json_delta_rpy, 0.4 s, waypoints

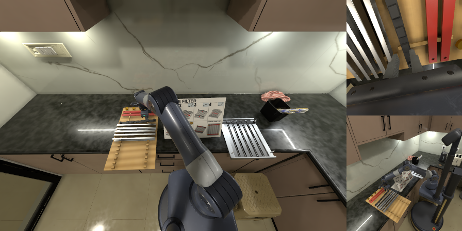R 563 357 66, 0 0 -100, 100 10 0, 26. Base. Head 0 52. Camera 18 155 786, 62 0 -78, 0 -100 0

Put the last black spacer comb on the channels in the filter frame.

{"arm": {"position": {"x": 4.1, "y": -1.8, "z": -4.6}, "rotation": {"roll": 0.1, "pitch": -0.4, "yaw": 0.0}}, "base": {"forward": 0.1, "left": -0.4, "turn_left": 0.0}, "head": {"pan": -0.4, "tilt": -0.9}}
